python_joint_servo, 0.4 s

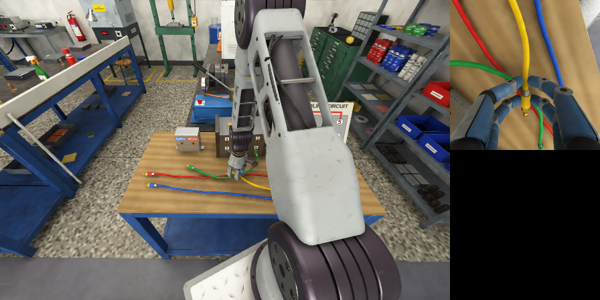R joints 14 49 122 2 9 -141, 605 -108 883, 1 0 -100, -57 82 0, 5, tips 18 -9 148, 18 12 147, -18 14 147, -18 -13 146. Torso joints 572. Base. Head -25 45. Camera 175 156 1547, 64 -30 -71, -42 -91 0
arm.servo_j([0.246, 0.861, 2.125, 0.029, 0.149, -2.457])
arm.gripper.move(0.005)
arm.move_thumb(0.018, -0.009, 0.148)
arm.move_index(0.018, 0.012, 0.147)
arm.move_middle(-0.018, 0.014, 0.147)
arm.move_ring(-0.018, -0.013, 0.146)
torso.move(0.572)
base.move(0.000, 0.000, 0.000)
head.move(-0.437, 0.785)

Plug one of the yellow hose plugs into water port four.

arm.servo_j([0.303, 0.886, 2.017, 0.020, 0.235, -2.001])
arm.gripper.move(0.000)
arm.move_thumb(0.018, 0.020, 0.131)
arm.move_index(0.018, -0.026, 0.123)
arm.move_middle(-0.018, -0.022, 0.125)
arm.move_ring(-0.018, 0.022, 0.125)
head.move(-0.439, 0.785)
